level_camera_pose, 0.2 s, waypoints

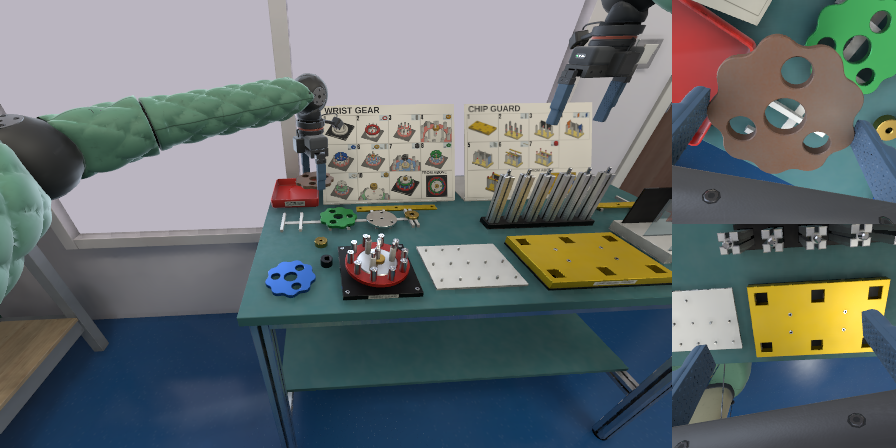R 493 126 594, 0 100 0, 97 0 23, 110. L -63 308 710, 0 100 -1, 42 -1 -91, 104. Base. Camera 425, 0 54 84, 100 0 0
R623532399500600500597500523110 L484577427500600499542499409104 B500500500

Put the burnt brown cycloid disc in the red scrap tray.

L478578439499600500547500412092
